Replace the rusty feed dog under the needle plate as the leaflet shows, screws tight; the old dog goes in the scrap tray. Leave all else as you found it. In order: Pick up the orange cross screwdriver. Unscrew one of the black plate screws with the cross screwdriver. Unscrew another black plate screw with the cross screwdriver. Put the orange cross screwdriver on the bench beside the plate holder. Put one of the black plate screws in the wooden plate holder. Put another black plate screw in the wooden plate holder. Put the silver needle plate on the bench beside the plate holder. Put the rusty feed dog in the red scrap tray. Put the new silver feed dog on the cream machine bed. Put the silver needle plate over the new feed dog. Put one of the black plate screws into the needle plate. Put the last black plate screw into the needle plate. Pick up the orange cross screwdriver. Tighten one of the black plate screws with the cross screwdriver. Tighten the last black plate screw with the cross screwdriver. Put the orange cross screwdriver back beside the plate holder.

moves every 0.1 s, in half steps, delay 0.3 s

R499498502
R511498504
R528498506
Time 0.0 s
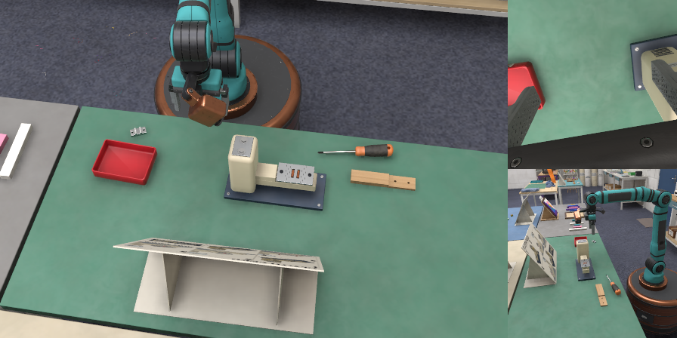C556 R463777479500600500599500486110

R555498508
R579498511
R598500512
R606500513
R609500512
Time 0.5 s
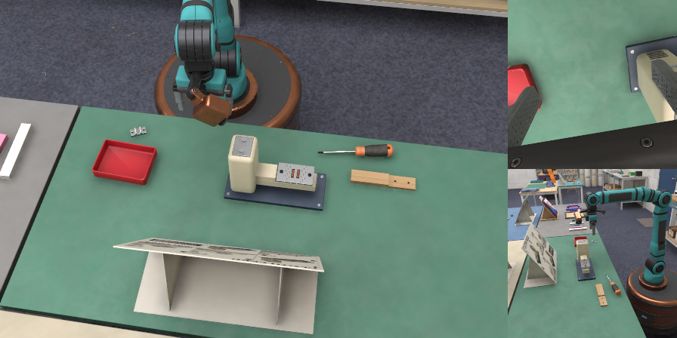C556 R468777479500600500599500486110

R610498514
R610498514
R612498515
R610500514
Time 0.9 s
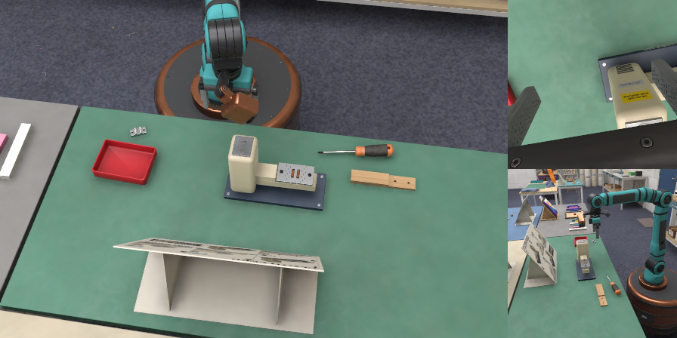C556 R483778481500600500599500486110

R610500514
R610500514
R610500514
R610502514
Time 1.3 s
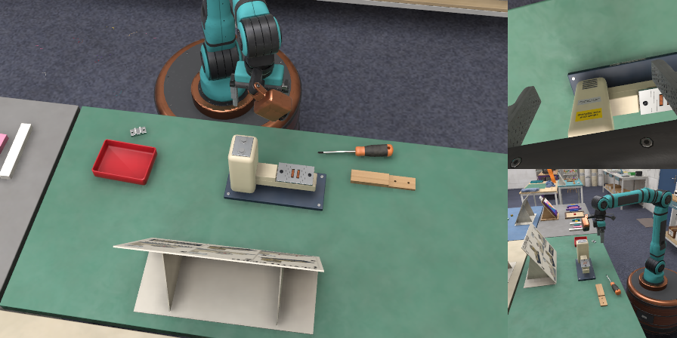C556 R501778483499600500599501486110

R608502514
R608500514
R608498514
R610498514
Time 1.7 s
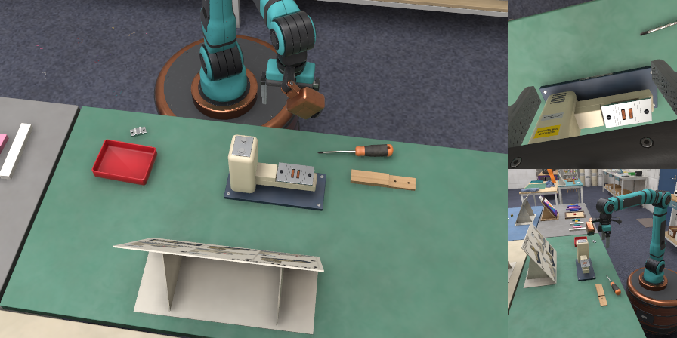C556 R520778484499600500599501486110

R610496514
R600498513
R581498512
R552498509
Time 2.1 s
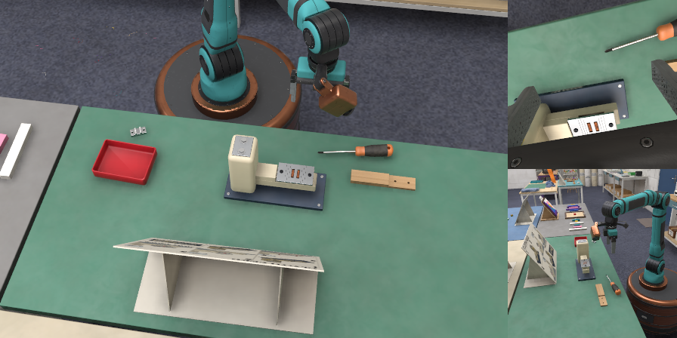C556 R538778486500600500599500486110

R526498506
hold
hold
R499498502
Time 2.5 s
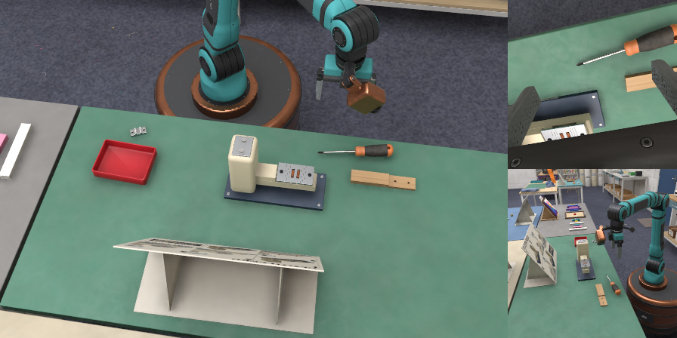C556 R552779488500600500599501486110

hold
hold
hold
R496494505
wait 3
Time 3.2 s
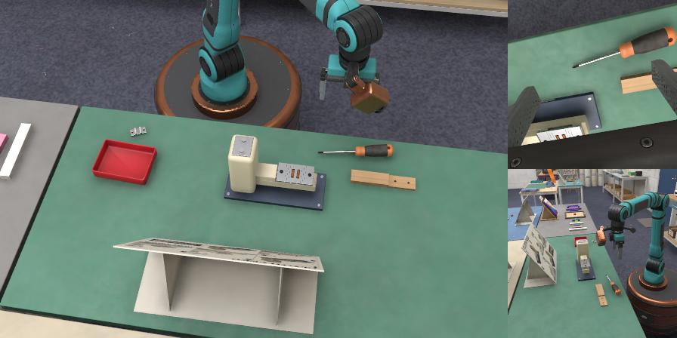C556 R554779488500600500599500486110

R501498503
R513500499500502500500
R531504492500506500496
R555508485500512500500
R572514478500516500497
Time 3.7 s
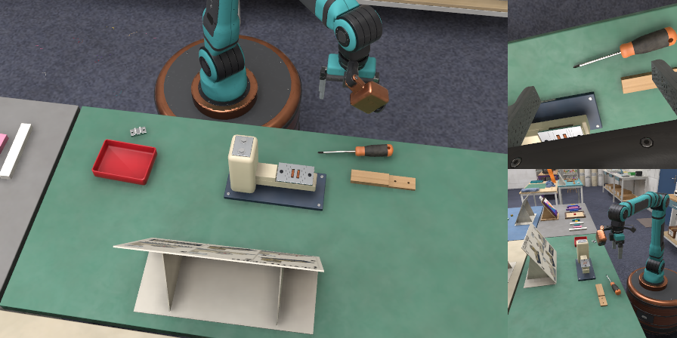C556 R554779488500600500599500486110

R587516475500518500500
R593516476498518499497
R595518474498518499500
R593518476498516499500
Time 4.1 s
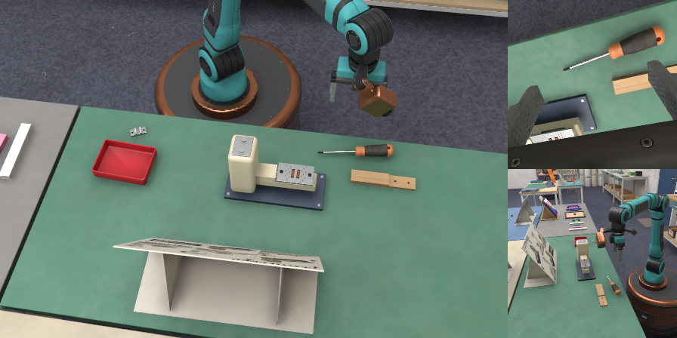C556 R561780486500600500598500481103

R579514479500514500500
R562510483501512498500
R536504490
R516500498
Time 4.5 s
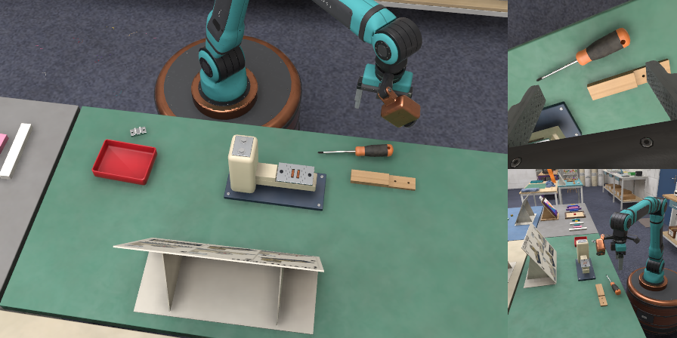C556 R576783481500600500596500471100

hold
hold
hold
hold
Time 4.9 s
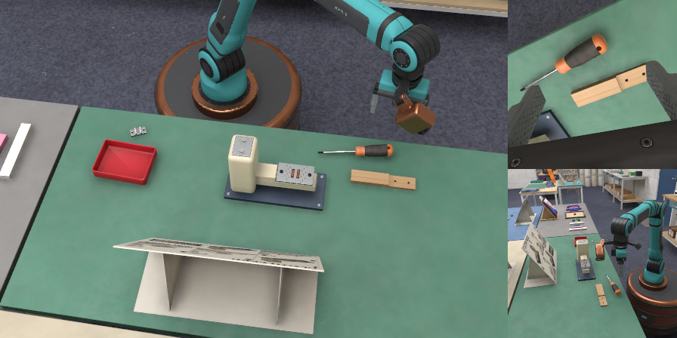C556 R585785479500600500594500466100

R497500501497506503497
R496504499495512507494
R496512499491522514500
R494518498489528517497
R496522499487532518500
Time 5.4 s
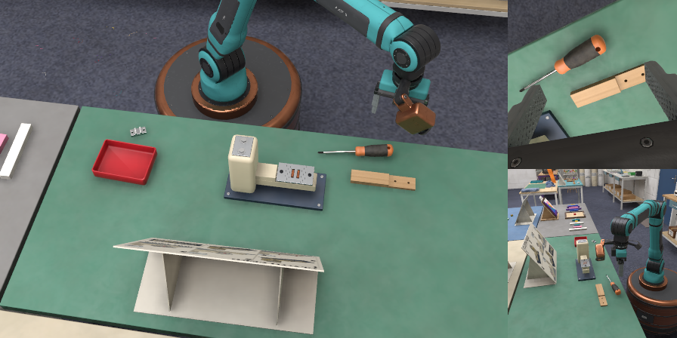C556 R585785479500600500594500466097

R494522500486534520497
R494522500486534520500
R494522500486534520497
R496522499486534520500
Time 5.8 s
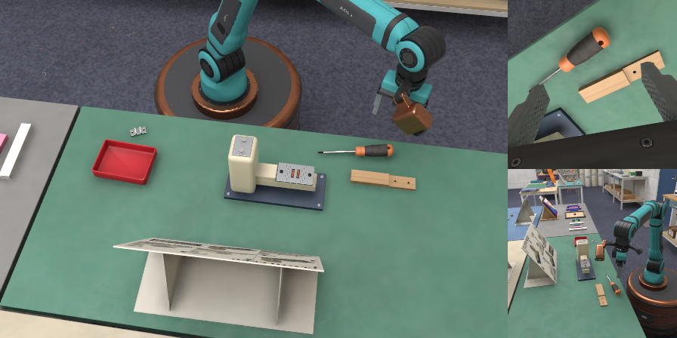C556 R584788478491600495588505453091

R496522499486534520496
R496522499486534520500
R494520500486534520497
R493520502486534520500
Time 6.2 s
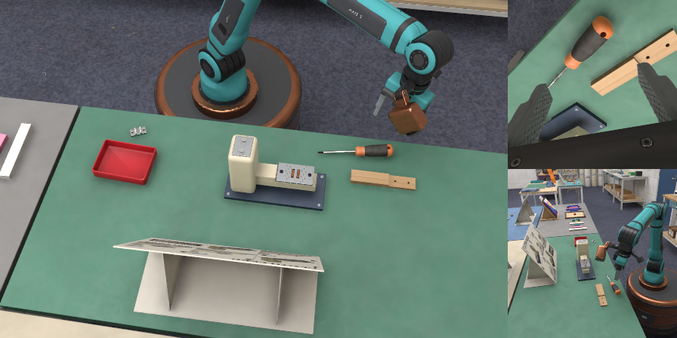C556 R584793477477597490574510434081

R494520500486534520497
R494520500486534520500
R496520500486534520497
R495520502488534521500
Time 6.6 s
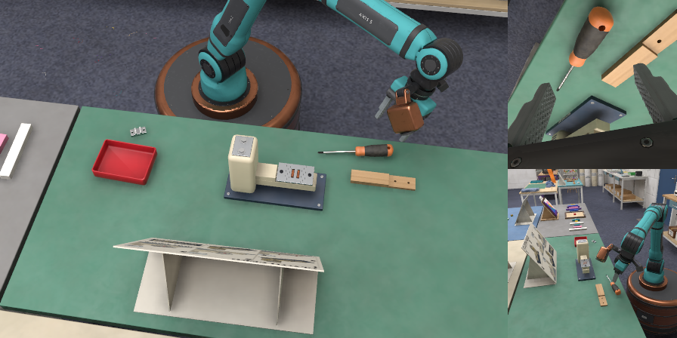C556 R583796477466593488560512421078

R495522502488534521497
R495522502488534521500
R493520502486534520496
R493520502486534520500
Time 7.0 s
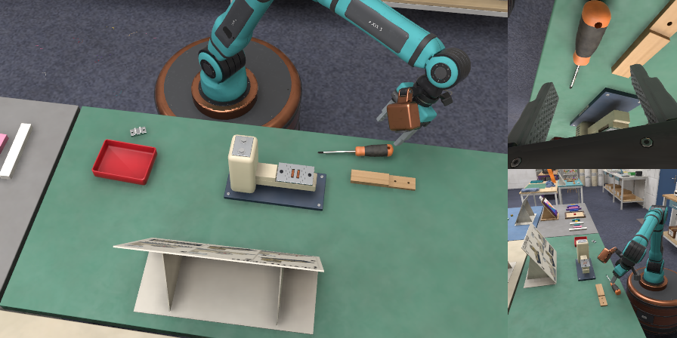C556 R582800477453588489542511410072

R495520502486534520497
R495520502486534520500
R496520505488534521500
R497516503489530517500
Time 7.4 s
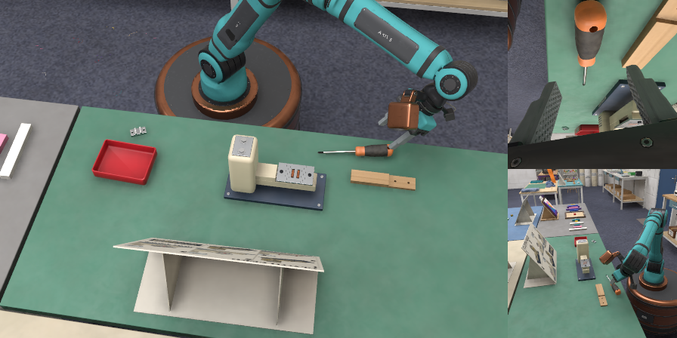C556 R582804477442581493523508403065

R497512503492522514500
R497506503495514509500
hold
hold
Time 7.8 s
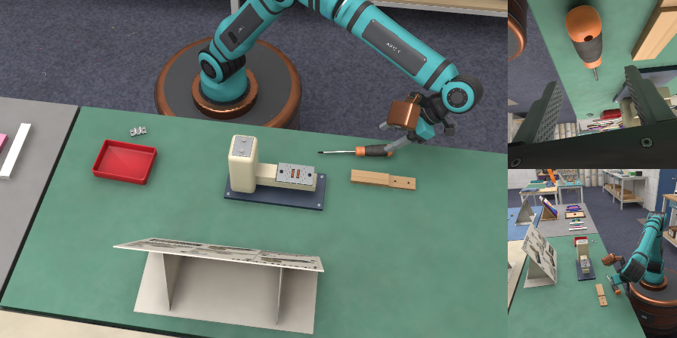C556 R581808477431573500502501400062

R499498502
hold
hold
R499504502500500500497
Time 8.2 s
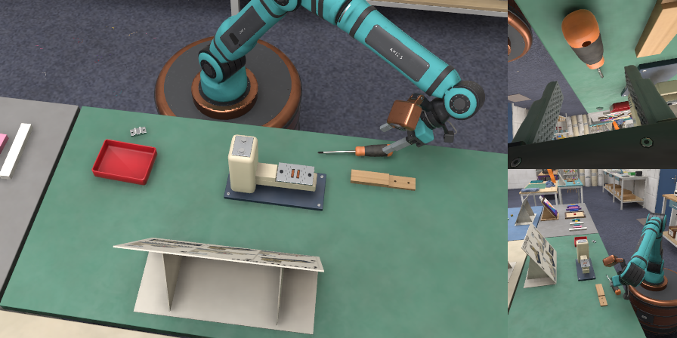C556 R581809477429571502497499400062

R499512502500500500496
R499526502500498500500
R500536500
R500542500
R501542498500498500497
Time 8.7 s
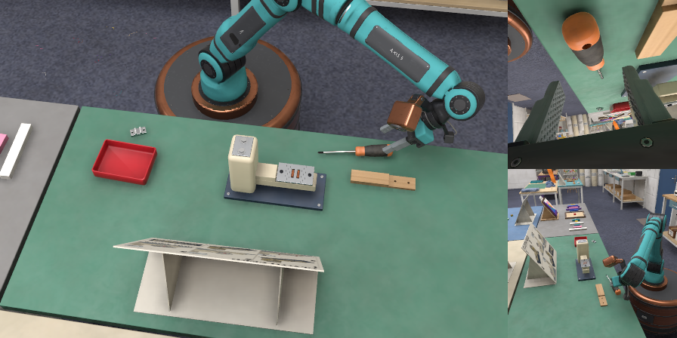C556 R581810477429571502497500400058

R500536500
R500528500
hold
R499506502
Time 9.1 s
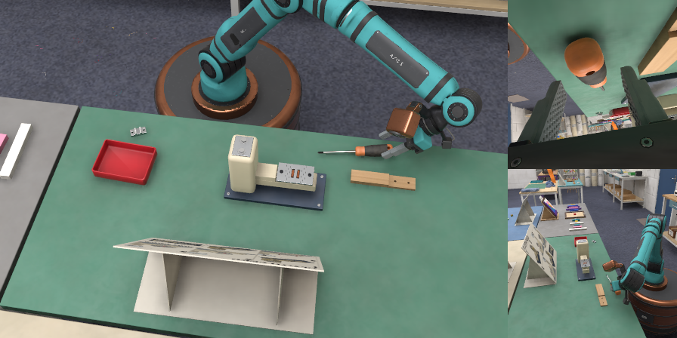C556 R582817476429570501498500400055

hold
R499498502500500500460
R497496501500500500460
R497496501500500500460
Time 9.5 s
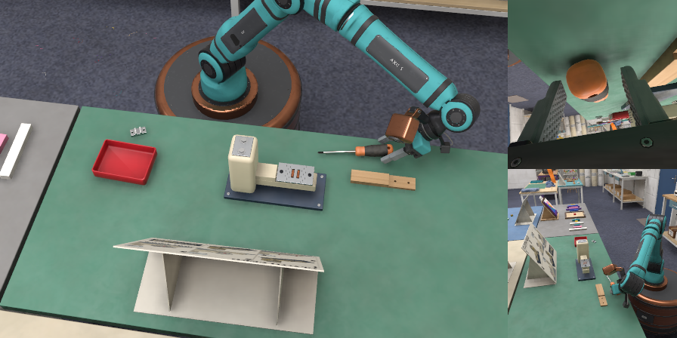C556 R582820476429570501499500400055

R497496501500500500467
hold
hold
R497480501499500491500
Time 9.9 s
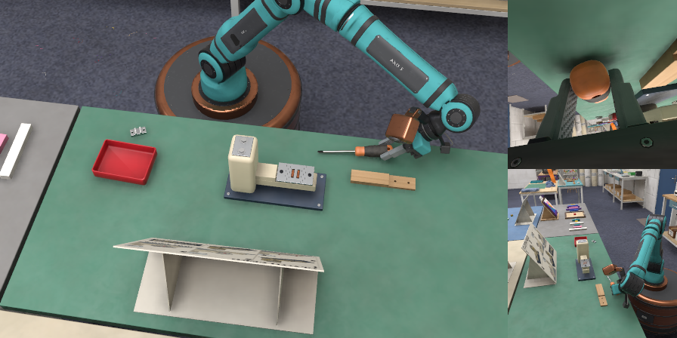C556 R582821476429570501499500400032

R497462501499500485500
R493438502498502471500
R489426500496504464500
R482422497494506459500
R477426498495506457500
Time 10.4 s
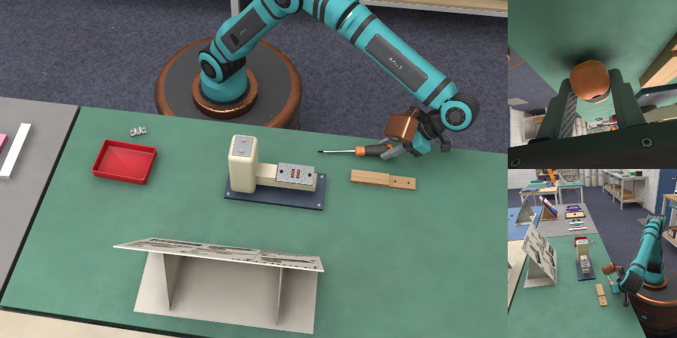C556 R582819476431573501499500400032

R473434498495506457500
R468438499493506457500
R464440499493508457500
R459440501493508457500
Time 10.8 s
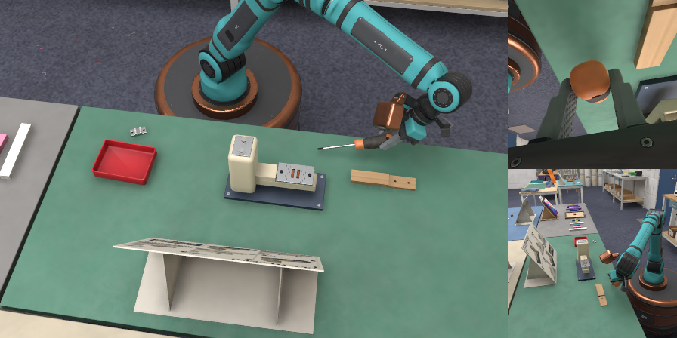C556 R579807476448586501496498400032

R456442503493508457500
R454444502493508457500
R450446502493508457500
R447450503493506457500
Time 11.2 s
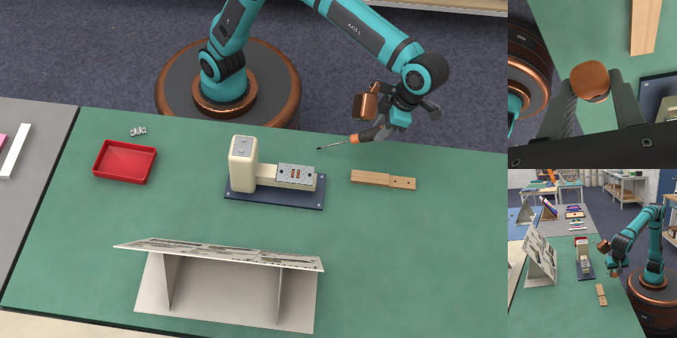C556 R573797475474597499490496401032

R443452504493506457500
R442454506493508457500
R438458506495508457500
R438462506495508457500
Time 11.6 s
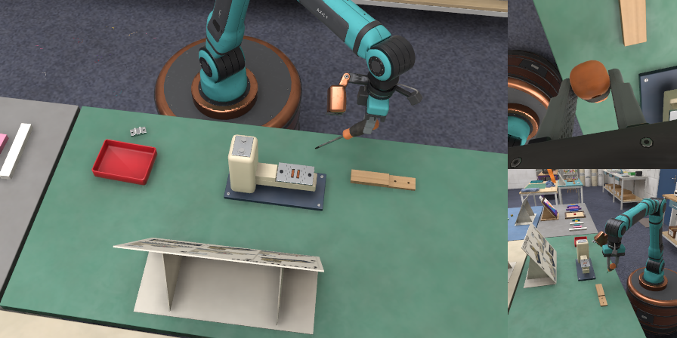C556 R566790475495600496486496401032

R433466507493508457500
R433468508493508457500
R430472510493508457500
R429476511493508457500
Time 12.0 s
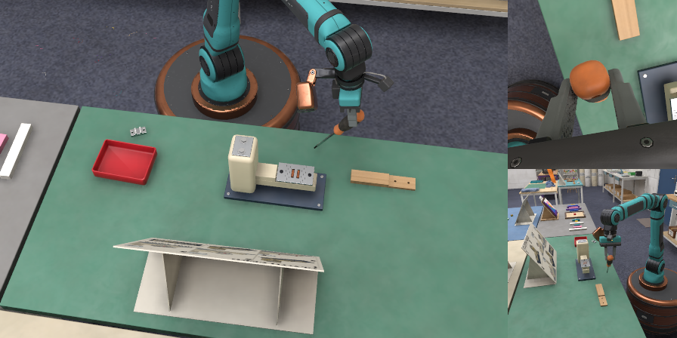C556 R556783476523597493480497402032

R429486511493506457500
R433494513492506459500
R442500512492506465500
R455504511493506474500
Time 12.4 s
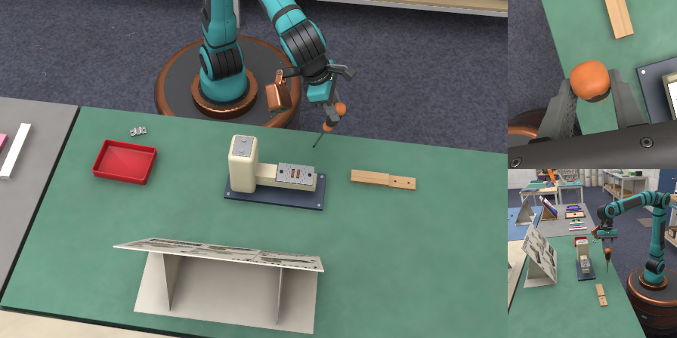C556 R546779477543589488476499403032

R471502508495504485500
hold
R495498502499500497500
hold
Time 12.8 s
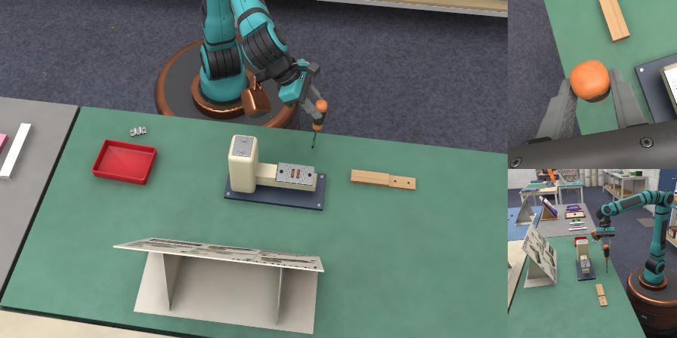C556 R536779478561577483473500404032

hold
hold
R499500504500500500509
R499502504
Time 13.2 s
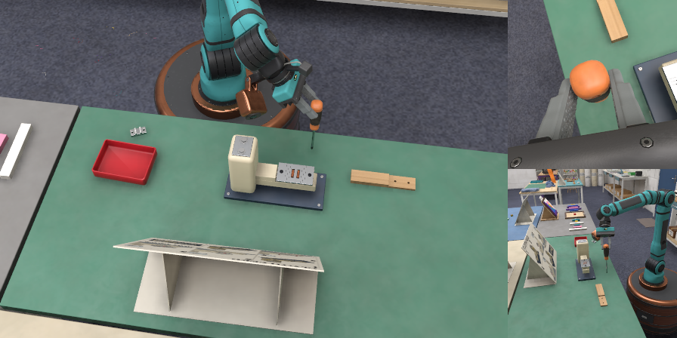C556 R535779479563575482472500404032

R499506504
R499506502
R499506502502500507500
R499504502503500514509
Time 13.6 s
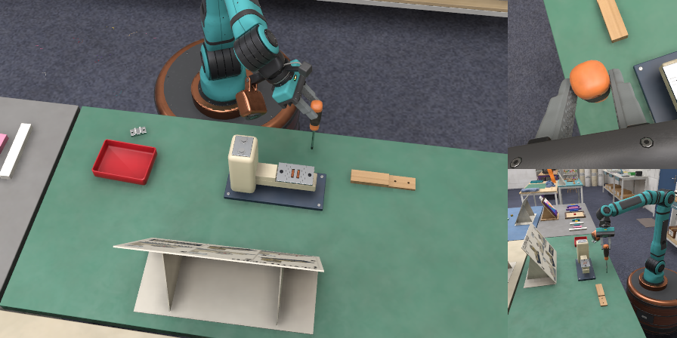C556 R535780479563575482472500404033

R497504503505500521500
R497506501506500524500
R499506502507500526500
R499508502507500526500
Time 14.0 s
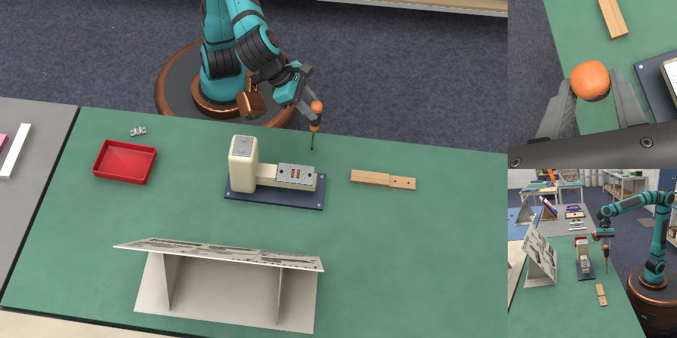C556 R535781479561577482472500404033

R499508502507500526500
R499508502508500524500
R499510502507498526500
R499510502506498524500
